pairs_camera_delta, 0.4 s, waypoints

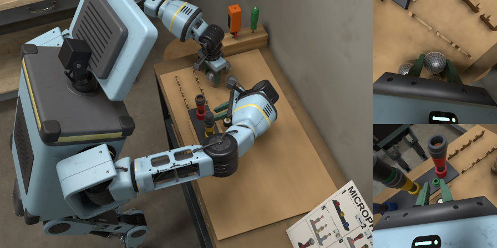R 109 -36 1477, -70 30 65, 16 -82 54, 25. L 100 -184 1612, 6 56 83, -60 -64 48, 50. Base. Camera 1291, -6 -56 -83

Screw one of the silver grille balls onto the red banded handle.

R: position x=-1 y=+2 z=+4 rotation rx=+0.2 ry=-0.4 rz=+0.8 | L: position x=+1 y=+6 z=+8 rotation rx=+0.3 ry=+0.3 rz=-0.3 grip=+16 | base forward=+0 left=+0 turn_left=+0.0
